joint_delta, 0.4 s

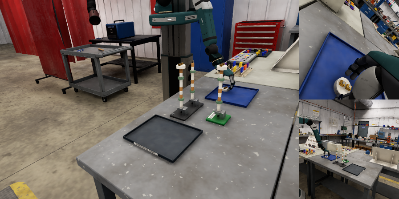R joints -68 83 78 -19 0, 270 565 30, 0 0 -100, 37 93 0, 48, tips 15 16 125, 21 78 125, 4 79 125. Torso joints 877. Base. Camera 1386 901 473, -69 -59 -42, -62 78 -8

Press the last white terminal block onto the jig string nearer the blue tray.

R501515485498500500t500500500i500500500m500499500 B500500500
